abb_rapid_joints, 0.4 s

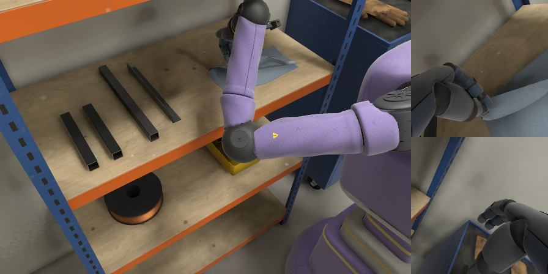R joints 128 24 -78 77 -102 101 -122, 583 -144 1241, 0 1 -100, 99 -14 0, 83, tips 17 -11 104, 26 92 107, 7 92 107. L joints 67 53 -31 112 57 -96 35, 548 321 1032, 2 0 -100, -100 5 -2, 0, tips 18 -39 105, 26 -42 106, 7 -42 106. Torso joints 275. Camera -102 840 1596, 56 -38 -74, -55 -83 0
T_ROB_R: MoveAbsJ [127.9,23.9,-77.9,77.1,-102.3,100.6,-121.8], vmax, fine, tool0;
T_ROB_R: g_MoveTo 82.6;
T_ROB_R: Set_thumb [16.7,-10.8,104.2];
T_ROB_R: Set_index [26.3,91.8,106.6];
T_ROB_R: Set_middle [7.2,91.8,106.6];
T_ROB_L: MoveAbsJ [67.1,52.8,-31.2,112.2,56.9,-96.3,34.6], vmax, fine, tool0;
T_ROB_L: g_MoveTo 0.0;
T_ROB_L: Set_thumb [17.8,-39.0,105.4];
T_ROB_L: Set_index [26.3,-41.9,106.0];
T_ROB_L: Set_middle [7.2,-41.9,106.0];
Set_torso [275.0];

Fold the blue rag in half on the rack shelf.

T_ROB_L: MoveAbsJ [57.2,59.5,-27.9,116.7,56.7,-88.1,34.7], vmax, fine, tool0;
T_ROB_L: Set_thumb [20.4,-66.6,89.9];
T_ROB_L: Set_index [26.3,-23.8,93.6];
T_ROB_L: Set_middle [7.2,-31.8,100.2];
